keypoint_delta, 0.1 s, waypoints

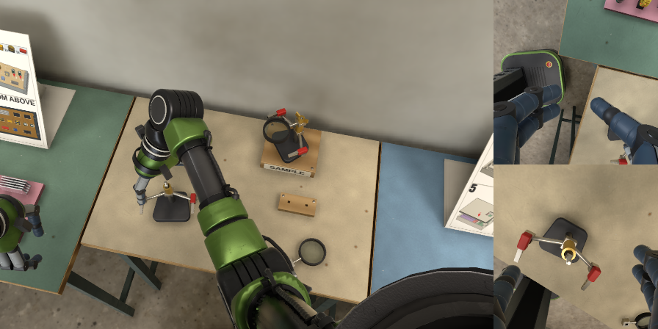R -156 863 377, 6 100 2, 81 -6 58, 124, tips 0 -71 146, 12 70 147, -12 70 147. L -380 780 213, 0 100 -2, 7 2 100, 32, tips 0 25 146, 12 -24 147, -12 -24 147. Base. Camera 995, 2 90 44, 100 -2 0

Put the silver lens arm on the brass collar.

R555500472504499502496500497t500499499i500500500m500500500 L501500500499500504498500495t500500500i500500500m500500500 B500500500
